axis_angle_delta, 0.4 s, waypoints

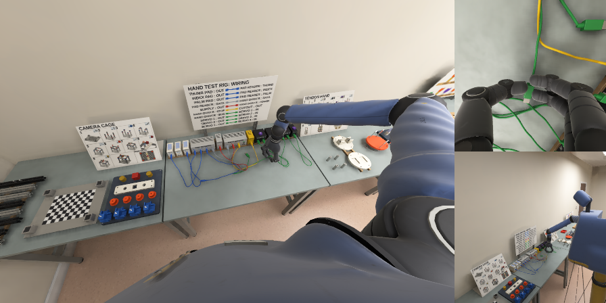R 668 -426 29, 0 0 -100, 96 28 0, 4, tips 0 -16 159, 15 8 158, -15 14 161. Base. Head -12 52. Camera 130 -24 883, 60 -12 -79, -21 -98 0

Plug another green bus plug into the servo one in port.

position: 0.5 -2.9 1.7; rotation: -0.08 0.05 1.00 3.9; gripper: 0.0; thumb: 0.0 0.6 -0.4; index: 0.0 0.0 0.0; middle: 0.0 -0.7 -0.4
base: 0.0 0.0 0.0
